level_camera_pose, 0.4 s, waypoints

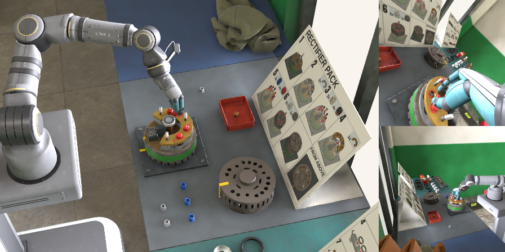R -60 1160 1047, 8 100 -1, 46 -5 -89, 9, tips 13 24 104, 13 55 105, 5 36 62. Base. Camera 1279, -2 76 65, 100 2 0
R485790512508600499546495411009t500500500i500500500m500500500 B500500500

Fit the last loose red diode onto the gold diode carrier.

R485792512508600499546495411009
